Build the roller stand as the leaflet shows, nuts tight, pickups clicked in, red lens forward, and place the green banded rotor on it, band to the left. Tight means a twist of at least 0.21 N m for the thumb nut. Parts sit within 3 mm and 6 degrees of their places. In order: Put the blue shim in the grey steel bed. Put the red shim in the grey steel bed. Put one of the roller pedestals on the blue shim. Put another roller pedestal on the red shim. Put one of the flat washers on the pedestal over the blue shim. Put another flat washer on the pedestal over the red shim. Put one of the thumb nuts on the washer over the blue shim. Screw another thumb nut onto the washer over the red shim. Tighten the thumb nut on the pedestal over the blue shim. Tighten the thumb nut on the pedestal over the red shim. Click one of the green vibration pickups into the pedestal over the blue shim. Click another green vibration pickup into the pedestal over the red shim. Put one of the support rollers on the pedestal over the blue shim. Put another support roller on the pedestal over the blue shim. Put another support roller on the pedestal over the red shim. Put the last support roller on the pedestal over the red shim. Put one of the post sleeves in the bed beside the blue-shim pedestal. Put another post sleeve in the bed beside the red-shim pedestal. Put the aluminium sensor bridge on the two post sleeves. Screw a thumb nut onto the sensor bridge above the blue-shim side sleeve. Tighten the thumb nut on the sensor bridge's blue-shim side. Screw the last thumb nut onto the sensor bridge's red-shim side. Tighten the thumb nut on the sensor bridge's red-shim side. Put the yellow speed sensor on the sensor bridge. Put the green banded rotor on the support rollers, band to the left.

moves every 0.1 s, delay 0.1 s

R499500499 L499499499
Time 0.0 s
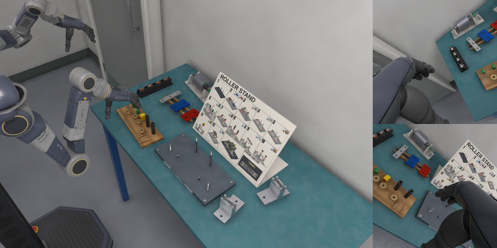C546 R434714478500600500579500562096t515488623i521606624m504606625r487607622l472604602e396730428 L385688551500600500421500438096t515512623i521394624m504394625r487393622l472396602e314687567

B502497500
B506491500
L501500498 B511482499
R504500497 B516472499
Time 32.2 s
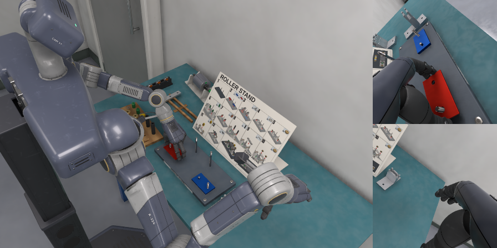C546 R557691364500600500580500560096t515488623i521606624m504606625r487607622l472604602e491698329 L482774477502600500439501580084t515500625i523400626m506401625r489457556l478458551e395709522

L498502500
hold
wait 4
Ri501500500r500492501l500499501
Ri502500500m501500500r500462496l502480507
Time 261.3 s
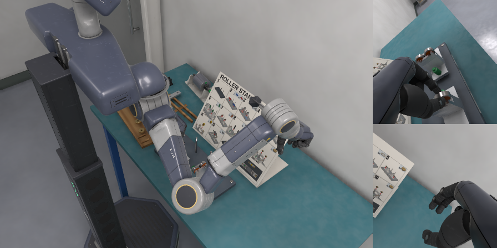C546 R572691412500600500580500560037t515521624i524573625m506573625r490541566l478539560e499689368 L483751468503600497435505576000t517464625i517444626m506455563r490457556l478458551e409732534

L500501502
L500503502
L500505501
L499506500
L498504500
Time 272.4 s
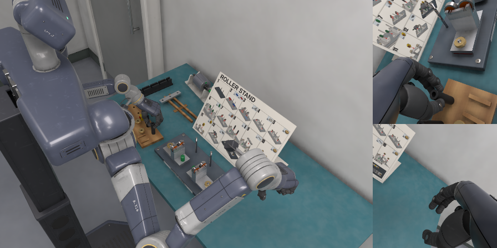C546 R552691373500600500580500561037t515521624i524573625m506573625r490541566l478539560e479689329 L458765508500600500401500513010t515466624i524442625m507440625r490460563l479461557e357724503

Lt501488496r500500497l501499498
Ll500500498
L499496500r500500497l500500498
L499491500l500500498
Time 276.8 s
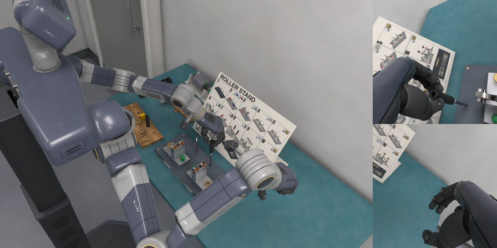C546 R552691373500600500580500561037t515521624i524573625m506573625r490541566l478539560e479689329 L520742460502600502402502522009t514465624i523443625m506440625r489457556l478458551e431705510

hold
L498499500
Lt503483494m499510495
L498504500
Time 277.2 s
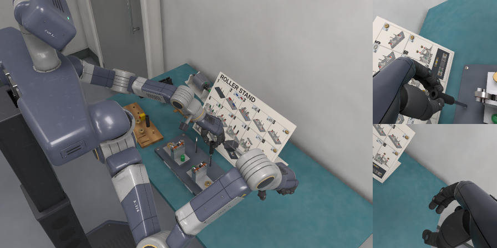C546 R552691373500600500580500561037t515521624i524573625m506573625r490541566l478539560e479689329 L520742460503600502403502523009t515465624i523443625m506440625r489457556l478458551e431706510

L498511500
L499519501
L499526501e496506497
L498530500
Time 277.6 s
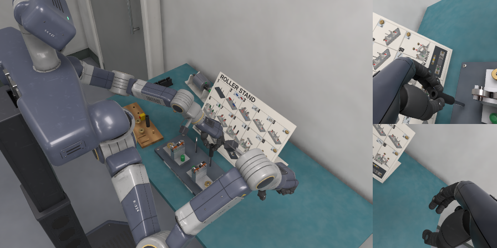C546 R552691373500600500580500561037t515521624i524573625m506573625r490541566l478539560e479689329 L520752460503600503403502523008t515465624i523443625m506441625r489457556l478458551e429708509

L499529501
L499527500
L498523500t501484494m500509496
L498515500
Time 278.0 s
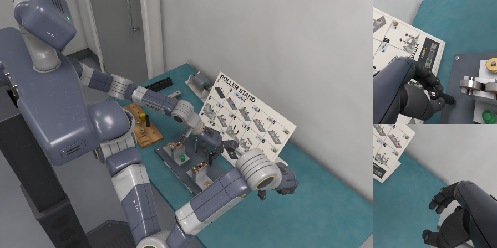C546 R552691373500600500580500561037t515521624i524573625m506573625r490541566l478539560e479689329 L520762460503600502403502523009t516465624i523443625m506441625r489457556l478458551e427712507

L499506500
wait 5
L499499500
hold
Lt500483495i499507498
hold
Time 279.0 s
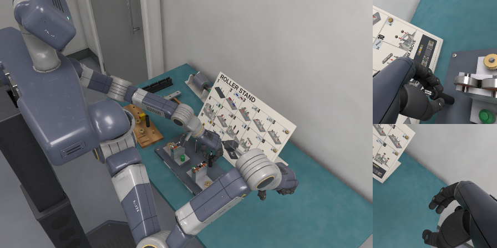C546 R552691373500600500580500561037t515521624i524573625m506573625r490541566l478539560e479689329 L520763460503600502403502522009t515465624i523443625m506441625r489457556l478458551e427712506

hold
Lt500491497i499503499m500505498
Lt501500500i500499500m500501500
Lt501502500i500498500m500499500
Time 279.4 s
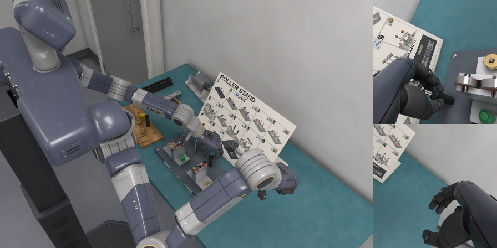C546 R552691373500600500580500561037t515521624i524573625m506573625r490541566l478539560e479689329 L520763459503600502403502523010t514467625i524443625m506440625r489457556l478458551e427712506

Lt501502500i500497500m500497500
Lt500503500i500496500m500496500
Lt500507500i500491500m500492500r500501502l500500502
Lt500509500i500490500m500491500r501504503l500501504
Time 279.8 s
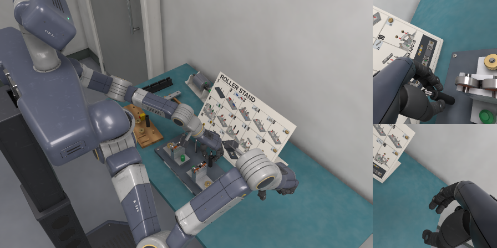C546 R552691373500600500580500561037t515521624i524573625m506573625r490541566l478539560e479689329 L521763460503600502403502522017t515470625i524439625m506437625r489457556l478458551e427712506

Li500492500r500501505l500501503
Lr500501503l501502505
Lr500499505l501500503
Ll501500502
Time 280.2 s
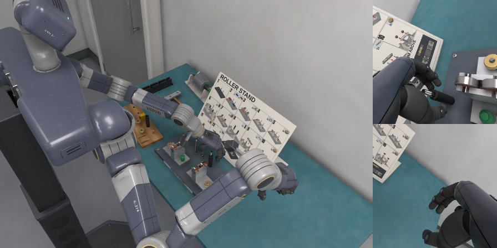C546 R552691373500600500580500561037t515521624i524573625m506573625r490541566l478539560e479689329 L520763460503600502403502522034t515478625i524429625m506429625r490459562l478460557e427712506

Ll500500502
L499494500r500500502
L499486500
L498477501r500501501
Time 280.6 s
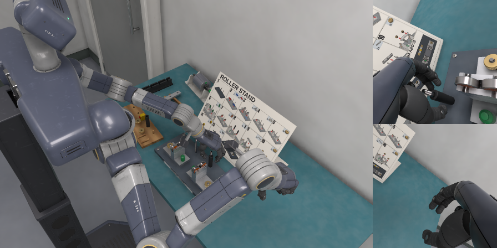C546 R552691373500600500580500561037t515521624i524573625m506573625r490541566l478539560e479689329 L521761459503600502403502523034t515478625i524429625m506429625r490459565l478460559e427712507

L497471501r500501501l501501501e506490507
L490469507500499500500
L478471518
L467479528500499501500
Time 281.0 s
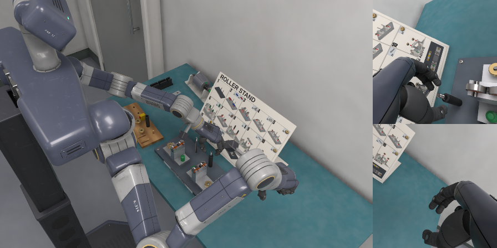C546 R552691373500600500580500561037t515521624i524573625m506573625r490541566l478539560e479689329 L518750462503600503402502522034t515478625i524429625m506429625r490460566l479461560e425710512

L460491533500499501500e463511519
L457498535499499501500e456513516
L457500536499498501500e453514511
L457500536e452513506
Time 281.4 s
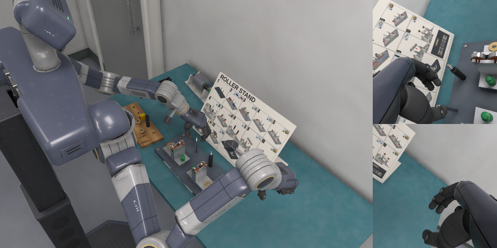C546 R552691373500600500580500561037t515521624i524573625m506573625r490541566l478539560e479689329 L501746476503600502402502520034t515478625i524429625m506429625r490460566l479461560e406716519

L457501535500499501500e451511503
L457501535500499501500
L457501536500499501500
L457500536500499501500
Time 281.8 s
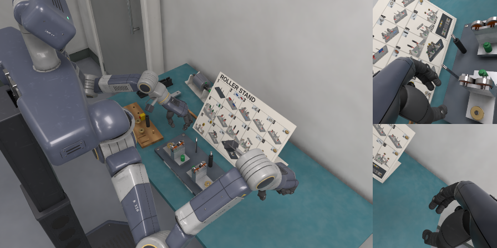C546 R552691373500600500580500561037t515521624i524573625m506573625r490541566l478539560e479689329 L484746492502600502402502517034t515478625i524429625m506429625r490460566l479461560e384721518

L457500536499498501500e455500493
L457501536
L457501536500499502500
L458504535500499502500
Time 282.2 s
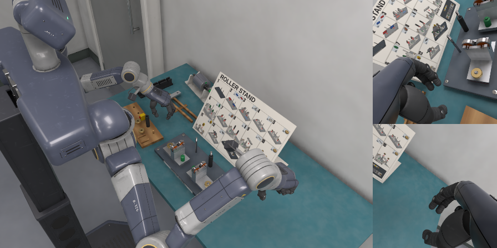C546 R552691373500600500580500561037t515521624i524573625m506573625r490541566l478539560e479689329 L466746507502600501401502515034t515478625i524429625m506429625r490460566l479461560e364720514

L461509532499499501500
L470515525
L483518514
L493515505
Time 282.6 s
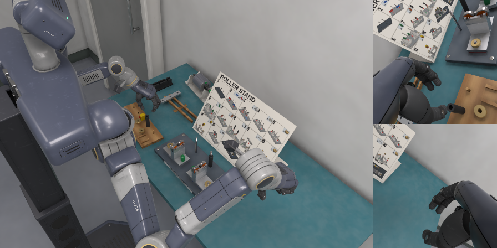C546 R552691373500600500580500561037t515521624i524573625m506573625r490541566l478539560e479689329 L451752520501600500401501514034t515478625i524429625m506429625r490460566l479461560e352719508

hold
L499502500
L499500500
hold
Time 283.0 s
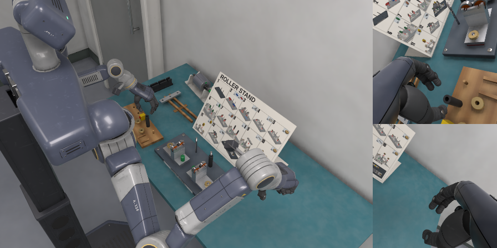C546 R552691373500600500580500561037t515521624i524573625m506573625r490541566l478539560e479689329 L451754520501600500401501514034t515478625i524429625m506429625r490460566l479461560e352719507

L498502500500499500500
L498509500
L498515500
L499519500500500501500
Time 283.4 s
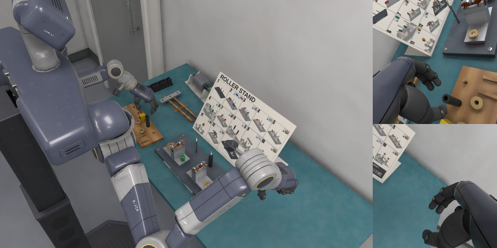C546 R552691373500600500580500561037t515521624i524573625m506573625r490541566l478539560e479689329 L451756520500600500401500513034t515478625i524429625m506429625r490460566l479461560e352720506

L499519500
L499517499
L498512500
hold
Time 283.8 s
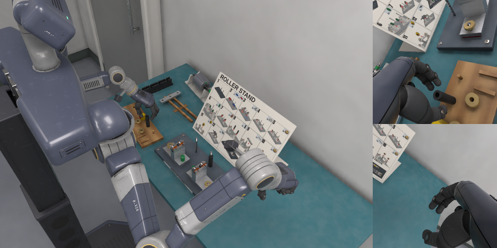C546 R552691373500600500580500561037t515521624i524573625m506573625r490541566l478539560e479689329 L451765520500600500401500513034t515478625i524429625m506429625r490460566l479461560e352721504

hold
hold
Lt500494500i500504500m501505500
hold
Lt500494500i500504500m500505500
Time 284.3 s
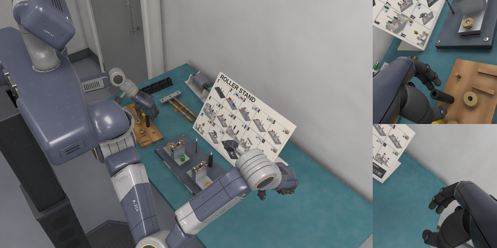C546 R552691373500600500580500561037t515521624i524573625m506573625r490541566l478539560e479689329 L451765520500600500401500513029t515475625i524431625m506431625r490460566l479461560e352721504

Lt500495500i500504500m500505500
Lt500495500i500504500m500505500
Lt500495500i500504500m500505500
Lt500495500i500505500m500505500
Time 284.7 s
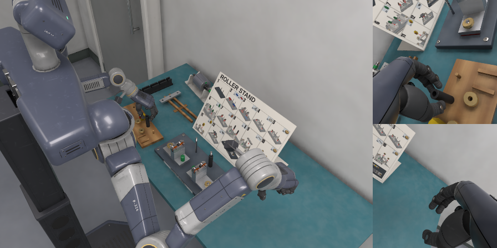C546 R552691373500600500580500561037t515521624i524573625m506573625r490541566l478539560e479689329 L451765520500600500401500513016t515468625i524436625m506438625r490460566l479461560e352721504

Lt500495500i500505500m500505500
Lt500500499i500505500m500500499
Lt500496499i500501500m500502499
Lt501489497i499502499m500505498r500500499l500500499
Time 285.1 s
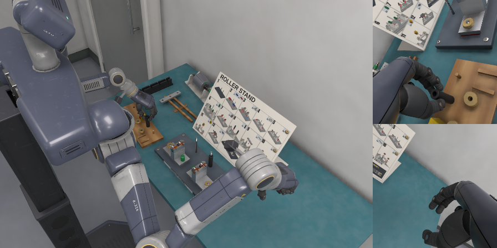C546 R552691373500600500580500561037t515521624i524573625m506573625r490541566l478539560e479689329 L451765520500600500401500513013t515468625i524441626m507439626r490460566l479461560e352721504

L499500500t502483495i499505498m499508497r500500497l501500497
L499497500t501486496
L499491500i499506498r500500497l501500497
L499486500r500500497l501500497
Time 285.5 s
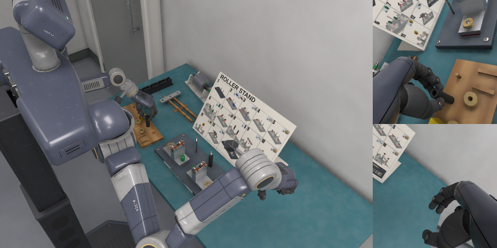C546 R552691373500600500580500561037t515521624i524573625m506573625r490541566l478539560e479689329 L451764520500600500401500513009t515464624i524440625m506440625r490460563l479461557e352720504

L499483500
L499482500r500500497l500500498
L499483500
L498489499r500499497l500499498
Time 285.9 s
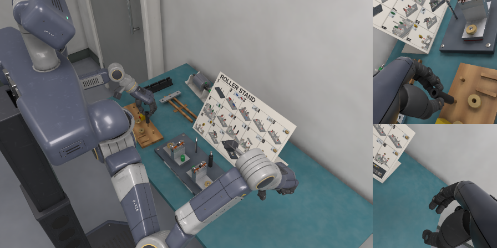C546 R552691373500600500580500561037t515521624i524573625m506573625r490541566l478539560e479689329 L451756520500600500401500513009t515464625i524440625m506441625r490460559l479461554e352719507

hold
L499499500
Lt502488496r499499499l500499499
hold
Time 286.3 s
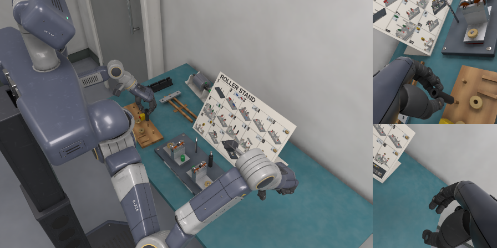C546 R552691373500600500580500561037t515521624i524573625m506573625r490541566l478539560e479689329 L451755520500600500401500513009t515464624i524440625m506441625r490459557l479460552e352719507

L502498498
L509495493r500499499l500499499
L519490485500501499500
L528486478
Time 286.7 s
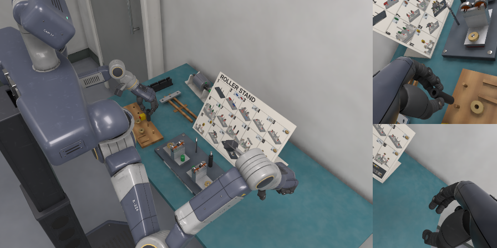C546 R552691373500600500580500561037t515521624i524573625m506573625r490541566l478539560e479689329 L457752515500600500401500514009t515464624i524440625m506441625r490458556l478458551e356720509

L535484474500501499500
L538482471500502499500e541499522
L539481470t502487496i498507497r500499499e544495524
L539481470499502499500t502486495i498508497m500508497
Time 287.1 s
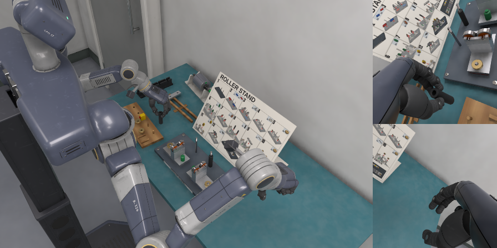C546 R552691373500600500580500561037t515521624i524573625m506573625r490541566l478539560e479689329 L474744503500600500401500516009t515464624i524441625m506441625r490457556l478458551e373720518

L539482470499502499500t502484495
L539481471500502499500t502483494i498509497m500509496
L539481470500502499500
L539481469499502498500e551481508
